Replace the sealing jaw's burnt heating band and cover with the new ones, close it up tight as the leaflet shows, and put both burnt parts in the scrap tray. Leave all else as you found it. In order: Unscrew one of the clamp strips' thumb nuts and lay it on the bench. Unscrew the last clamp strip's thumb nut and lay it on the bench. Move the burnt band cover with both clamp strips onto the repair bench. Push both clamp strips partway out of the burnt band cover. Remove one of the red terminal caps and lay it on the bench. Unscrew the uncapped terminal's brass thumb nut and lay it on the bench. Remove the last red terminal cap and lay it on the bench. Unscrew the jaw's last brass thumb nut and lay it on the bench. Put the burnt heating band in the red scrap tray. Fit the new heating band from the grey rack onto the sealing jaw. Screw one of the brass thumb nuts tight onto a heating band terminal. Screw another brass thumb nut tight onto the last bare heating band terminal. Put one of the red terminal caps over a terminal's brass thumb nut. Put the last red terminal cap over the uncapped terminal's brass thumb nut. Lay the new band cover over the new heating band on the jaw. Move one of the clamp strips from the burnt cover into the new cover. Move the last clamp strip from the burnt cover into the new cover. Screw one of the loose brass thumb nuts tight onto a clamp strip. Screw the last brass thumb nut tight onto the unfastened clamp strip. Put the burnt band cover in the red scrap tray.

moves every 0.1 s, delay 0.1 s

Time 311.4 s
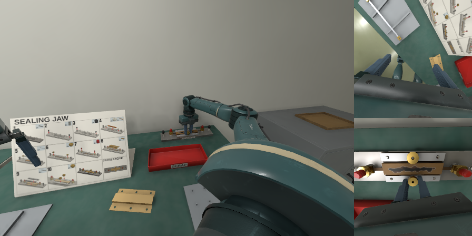C527 R516609408500600500586500551025e560551347 L405557289500600500563500578110e394515215 E449528

R500500500499443501500
R499500500500443501500
R499500500500442500500
R499500500499442500500
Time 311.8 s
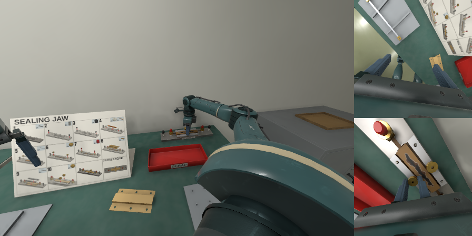C527 R516609408500600500516500599025e560551347 L405557289500600500563500578110e394515215 E449528

R500500500499443500500e499497501
R500500500499443501500
R500500500499447501500
R500500500499467500500
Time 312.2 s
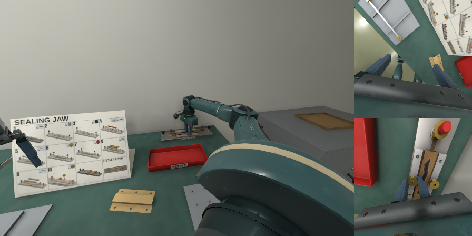C527 R516609408500600500434500575025e560551347 L405557289500600500563500578110e394515215 E449528

R500500500500489500500
hold
hold
R500500500500524499510
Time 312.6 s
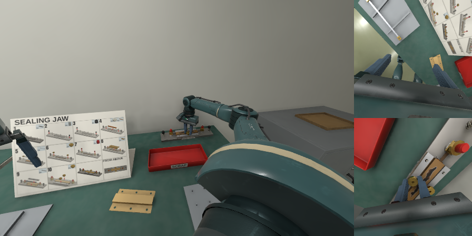C527 R516609408500600500415500553025e560551347 L405557289500600500563500578110e394515215 E449528

R500500500500549499507
R500500500501557500500
R500500500501557500500
R500500500500557500500
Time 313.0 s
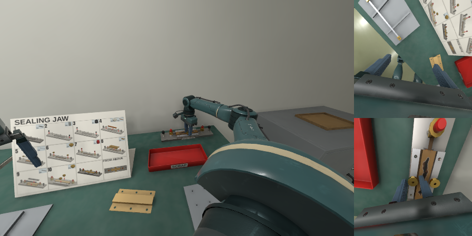C527 R516609408500600500459500591032e560552347 L405557289500600500563500578110e394515215 E449528

R500500500500557500500e499498501
R500500500501557500500
R500500500501557500500
R500500500500557500500
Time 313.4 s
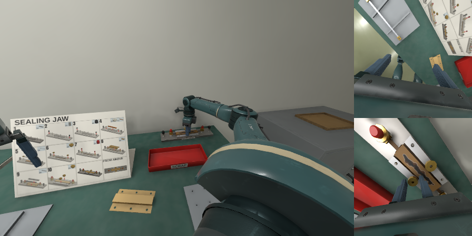C527 R516610408500600500544500590032e560552347 L405557289500600500563500578110e394515215 E449528

R500500500500557500500
R500500500500557499500
R500500500500556499500
R500500500501557500500e501498500
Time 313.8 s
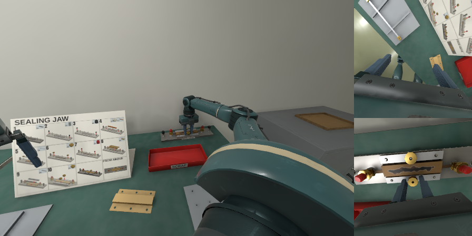C527 R516609408500600500597500524032e560552347 L405557289500600500563500578110e394515215 E449528

R500500500501557500500
R500500500501557500500
R500500500500557500500
R500500500500557500500
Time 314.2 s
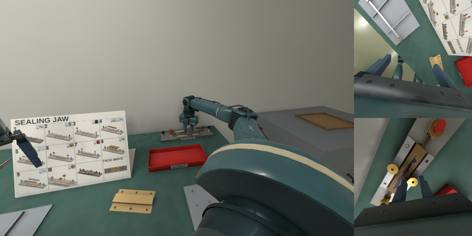C527 R516610408500600500580500441032e560552347 L405558289500600500563500578110e394515215 E449528

R500500500501549500487
R500500500501508500500
R500500500500465500500e500497501
R500500500499446500500
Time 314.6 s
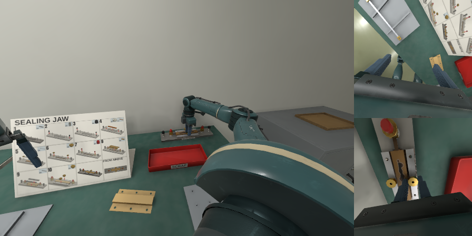C527 R516610408500600500537500407025e560553347 L405558289500600500563500578110e394515215 E449528

R500500500499443500500
R500500500499443500494
R500500500499443500500
R500500500499443500500
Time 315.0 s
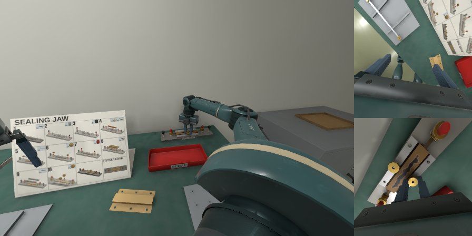C527 R516609408500600500590500456025e560552347 L405557289500600500563500578110e394515215 E449528

R500500500500443500500
R500500500500443500500
R500500500499442500500e499497501
R500500500499443500500
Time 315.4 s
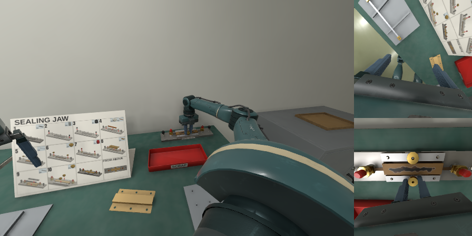C527 R516609408500600500591500541025e560552347 L405557289500600500563500578110e394515215 E449528

R500500500499443500500
R500500500499443500500
R500500500499443501500
R500500500500443501500
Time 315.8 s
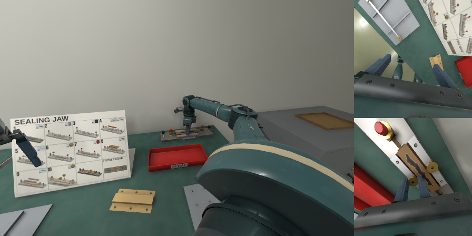C527 R516609408501600500516500599024e560551347 L405557289500600500563500578110e394515215 E449528

R500500500500443500500
R500500500499443500500
R500500500499451500510
R500500500500491500509e499496502
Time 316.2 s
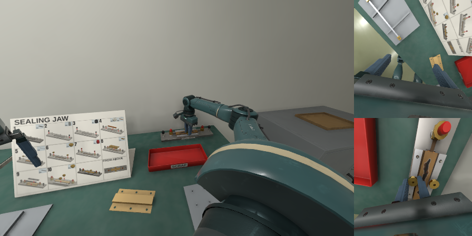C527 R516609408500600500434500575024e560552347 L405557289500600500563500578110e394515215 E449528

R500500500500535500500
R500499500500554500500
R500500500500557499500
R500500500501557499500
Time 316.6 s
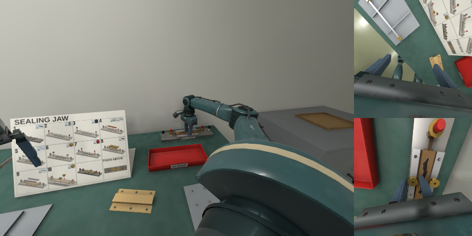C527 R516609408500600500458500591033e560551347 L405557289500600500563500578110e394515215 E449528

R500500500501557500500
R500500500501557500500
R500500500500557500500
R500500500500557500500
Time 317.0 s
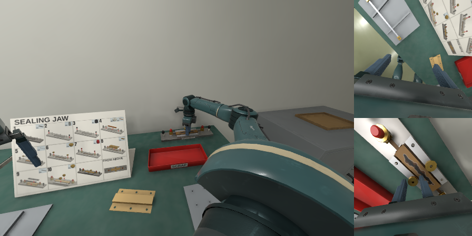C527 R516609408500600500543500590033e560551347 L405557289500600500563500578110e394515215 E449528

R500500500501557500500
R500500500501557500500e501497500
R500500500500557500500
R500500500500557500500
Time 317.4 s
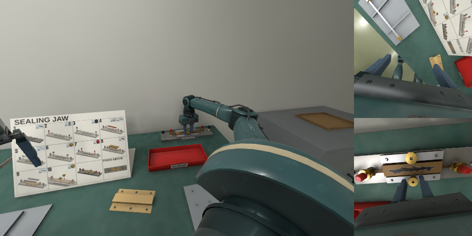C527 R516609408500600500597500524033e560551347 L405557289500600500563500578110e394515215 E449528

R500500500501557500500
R500500500501557500500
R500500500500557500500
R500500500500557500500
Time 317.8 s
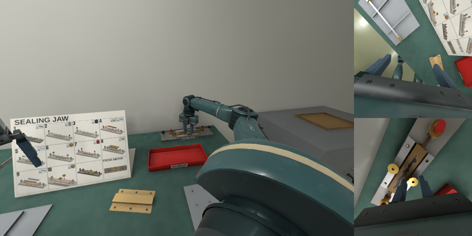C527 R516609408500600500581500441033e560552347 L405557289500600500563500578110e394515215 E449528

R500500500501549500486
R500500500500509500500
R500500500500465500500e499496502
R500500500500446500500
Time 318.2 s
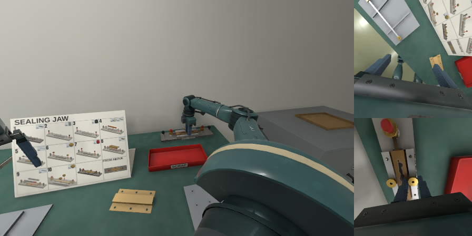C527 R516609408500600500537500407025e560552347 L405557289500600500563500578110e394515215 E449528

R500500500499443500500
R500500500499443500500
R500500500500443500500
R500500500499442500500
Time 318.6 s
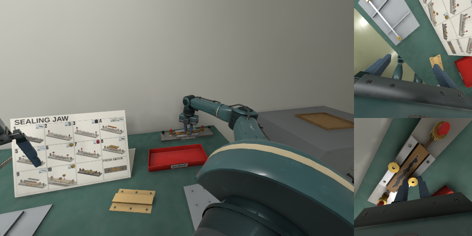C527 R516609408500600500594500466025e560551347 L405557289500600500563500578110e394515215 E449528

R500500500499442500500
R500500500499443500500
R500500500499443500500
R500500500499443501500
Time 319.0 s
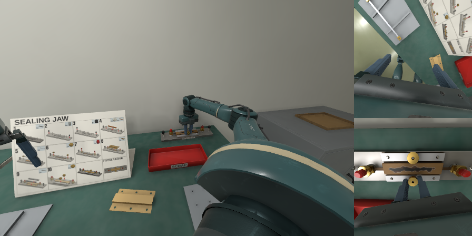C527 R516609408500600500586500551025e560552347 L405557289500600500563500578110e394515215 E449528

R500500500499443501500e501496500
R500500500499443500500
R500500500499443500500
R500500500499443500500
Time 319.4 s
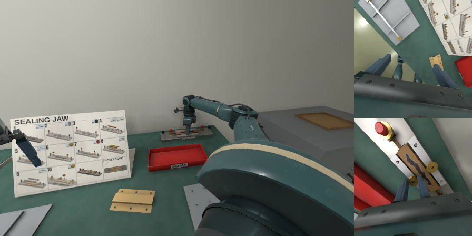C527 R516609408500600500516500599025e560551347 L405557289500600500563500578110e394515215 E449528

R500500500499443501500
R500500500499443501500
R500500500499447500500
R500500500500467500500
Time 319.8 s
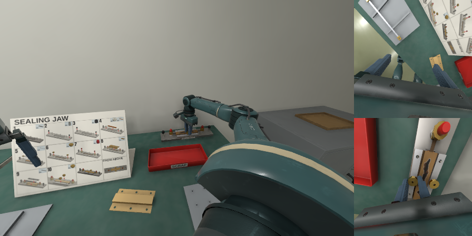C527 R516609408500600500434500575025e560551347 L405557289500600500563500578110e394515215 E449528

hold
hold
R500500500500500500500
hold
R500500500500504500510
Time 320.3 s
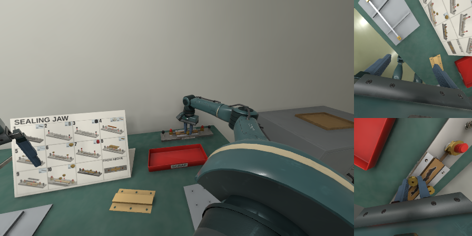C527 R516609408500600500415500553025e560551347 L405557289500600500563500578110e394515215 E449528

R500500500500524500507
R500500500500546499500
R500500500501555499500e500498500
R500500500501557500500
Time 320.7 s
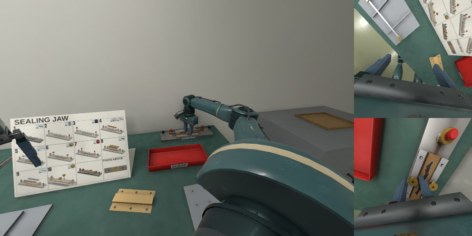C527 R516609408500600500440500580032e560552347 L405557289500600500563500578110e394515215 E449528

R500500500501557500500
R500501500500557500500
R499500500500557500500
R500500500500557500500
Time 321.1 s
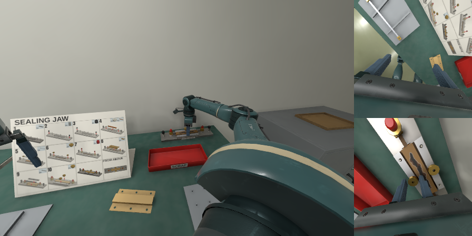C527 R516609408500600500523500597032e560552347 L405557289500600500563500578110e394515215 E449528

R500501500501557500500
R500500500501557499500e500498500
R500500500500557500500
R500500500500557500500
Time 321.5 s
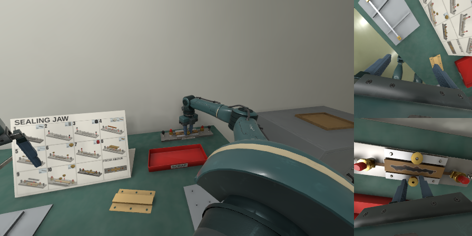C527 R516609408500600500590500545032e560552347 L405557289500600500563500578110e394515215 E449528

R500501500500557500500
R500500500501557500500
R500500500501557499500
R500500500501557500500e501498500
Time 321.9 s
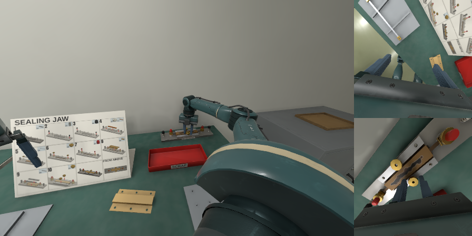C527 R516609408500600500591500460032e560552347 L405558289500600500563500578110e394515215 E449528

R500500500500557500500
R501499500500549500487
R500500500500508500500
R500500500500465500500
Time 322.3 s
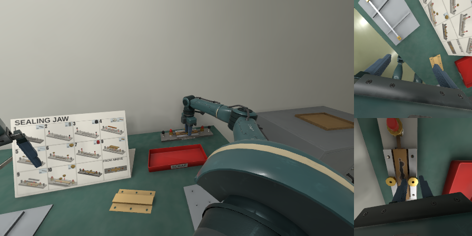C527 R516609408500600500532500405032e560552347 L405558289500600500563500578110e394515215 E449528

R500500500500446500500
R500500500499443500500
R500500500499443500493
R500500500499443501504e500496501
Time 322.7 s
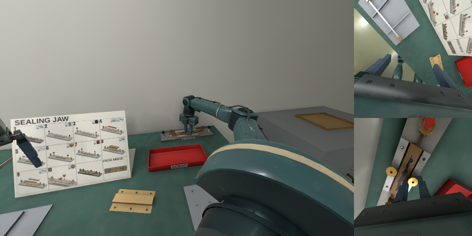C527 R516609408500600500584500447025e560552347 L405558289500600500563500578110e394515215 E449528

R500500500499443500500
R500500500500443500500
R500500500499443500500
R500500500499443500500
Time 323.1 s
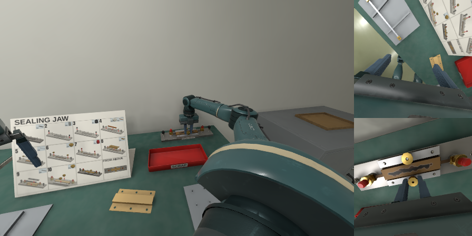C527 R516609408500600500595500531025e560551347 L405557289500600500563500578110e394515215 E449528

R500500500499443501500
R500500500499443501500
R500500500499443500500
R500500500499443500500
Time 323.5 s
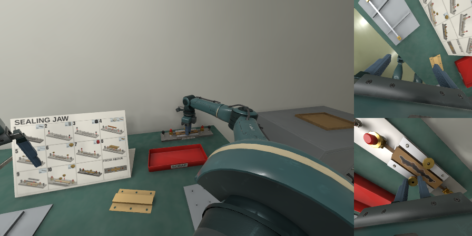C527 R516609408500600500537500593025e560552347 L405557289500600500563500578110e394515215 E449528

R500500500499443500500
R500500500499443500500e500497500
R500500500499443500500
R500500500499447501500
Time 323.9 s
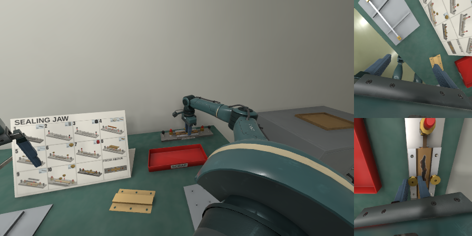C527 R516609408500600500452500588025e560551347 L405557289500600500563500578110e394515215 E449528

R500498500500467501500
R500496500500488500500
hold
hold
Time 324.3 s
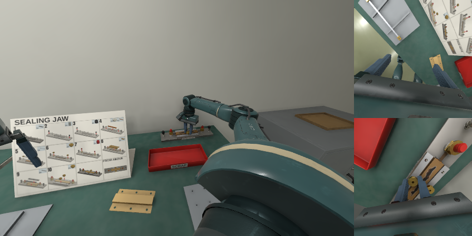C527 R516608408500600500415500553025e560551347 L405557289500600500563500578110e394515215 E449528

hold
R500493500500501500500
R500487499500504500500
R501489494501517500500
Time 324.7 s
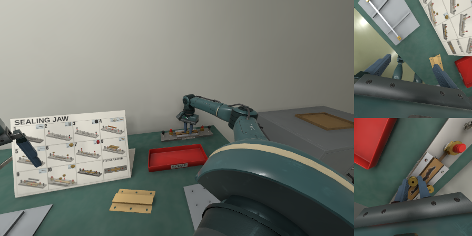C527 R516607408500600500415500553025e560551347 L405557289500600500563500578110e394515215 E449528

R502494489501532500500
R503500485500542500500
R504504483500547500500
R503508483500550500500
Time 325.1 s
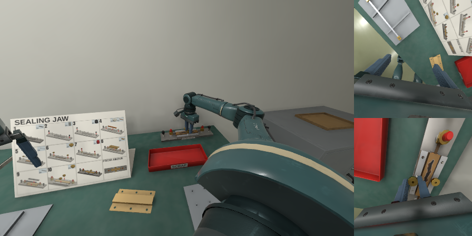C527 R517604403500600501445500584025e564549345 L405557289500600500563500578110e394515215 E449528

R503511485500550500500
R502514488500550500500
R502516491500549500500
R502515495500545500500
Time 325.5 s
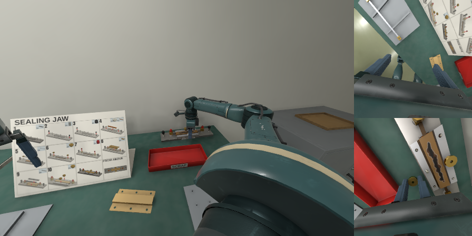C527 R518609397500600500518500598025e569548342 L405557289500600500563500578110e394515215 E449528

R501514497500537500500
R500511499500522500500
R499508499500509500500
R500505500
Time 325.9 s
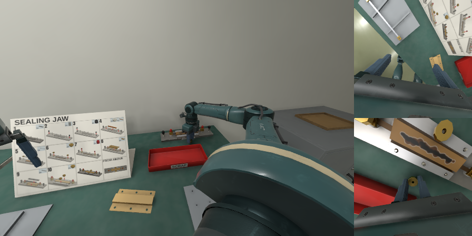C527 R518615395500600500566500575025e570549342 L405557289500600500563500578110e394515215 E449528

R500503500
hold
hold
R500500500500500500510
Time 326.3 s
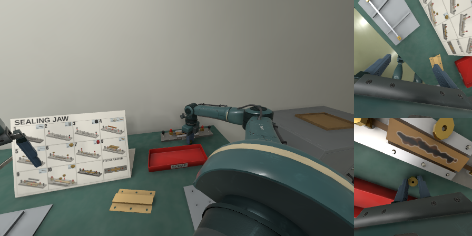C527 R518616395500600500568500573025e570549342 L405557289500600500563500578110e394515215 E449528

R500500500500500500509
hold
hold
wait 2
R500493500500502500500
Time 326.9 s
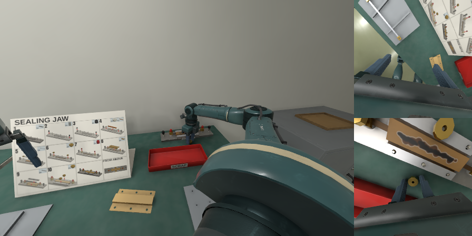C527 R518616395500600500568500573034e570549342 L405557289500600500563500578110e394515215 E449528

R500486501500507500500
R499481504500522500500
R498480507500538500500
R497481513501549500500
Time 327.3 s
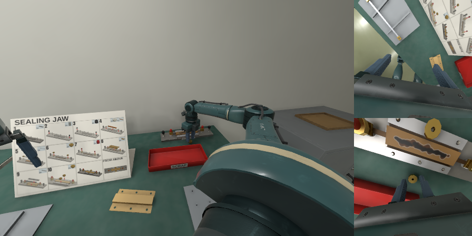C527 R518611396500600500579500561034e570548342 L405557289500600500563500578110e394515215 E449528

R497483519501554499500e486500509
R496486522500555499500
R495488524501555500500
R495492525501555500500
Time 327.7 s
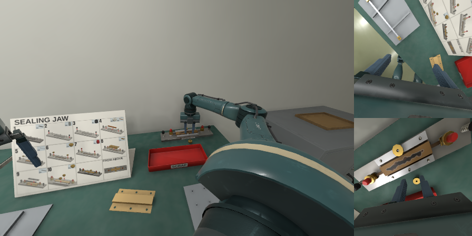C527 R517603404500600500599500486034e564549345 L405557289500600500563500578110e394515215 E449528

R495493527501556500500
R495497527501555499500
R495500525501553499500
R495504520501546500500
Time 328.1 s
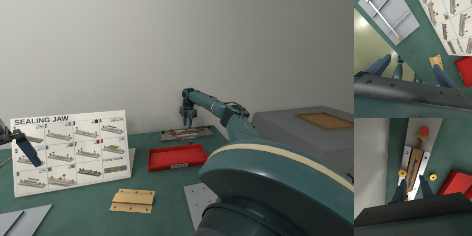C527 R515600415500600499555500416034e551551350 L405557289500600500563500578110e394515215 E449528

R497507515501536500500
R499505508501520499500
hold
hold
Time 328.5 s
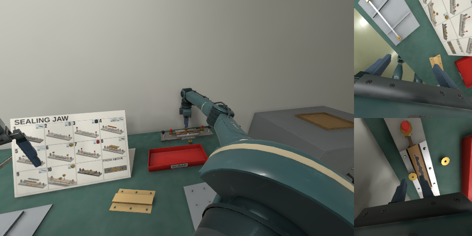C527 R513602421500600499504499400034e540551352 L405557289500600500563500578110e394515215 E449528

R500504500
R500508501
R500510501501500501500
R500511500
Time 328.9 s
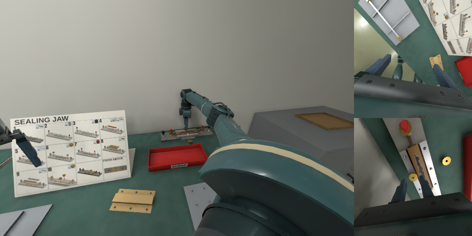C527 R513604422500600500503500400034e540552352 L405557289500600500563500578110e394515215 E449528

R501512500
R500512500
R500508500
R500504500
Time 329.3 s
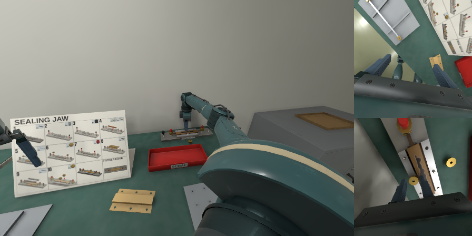C527 R513609422499600501503501400034e541554351 L405557289500600500563500578110e394515215 E449528

hold
hold
R500500500500500500485
hold
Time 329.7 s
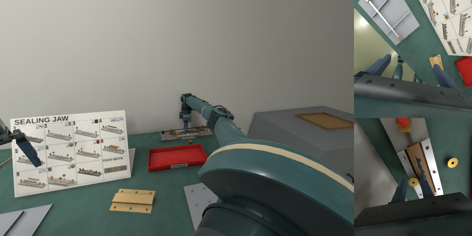C527 R513610422499600501503501400034e541555351 L405557289500600500563500578110e394515215 E449528

hold
hold
hold
R500500501500500500493
R500500501500500500504
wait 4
R500500501500475500500
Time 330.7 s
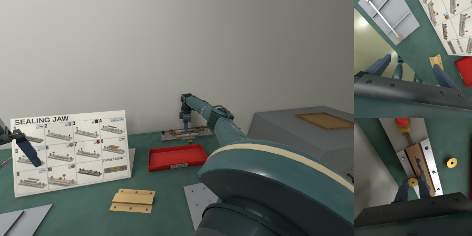C527 R513610422499600500503500400025e541555351 L405557289500600500563500578110e394515215 E449528

R500500501499451500500e497496500
R500500501499443500500
R500500501500442500500
R500500501500443500500
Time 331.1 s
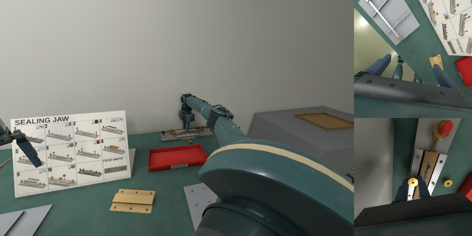C527 R513611422500600500566500425025e540554352 L405557289500600500563500578110e394515215 E449528

R500500501500442500500
R500500501500442500500
R500500501499442500500
R500500501499443500500e498496500
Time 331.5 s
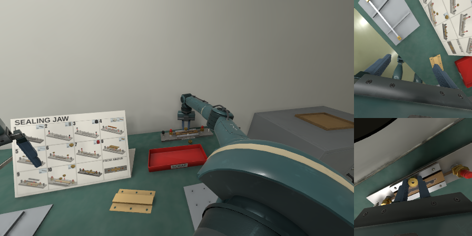C527 R513610421500600500600500503025e541554351 L405557289500600500563500578110e394515215 E449528

R500500501500443500500
R500500501500442501500
R500500501500442501500
R500500501500442500500
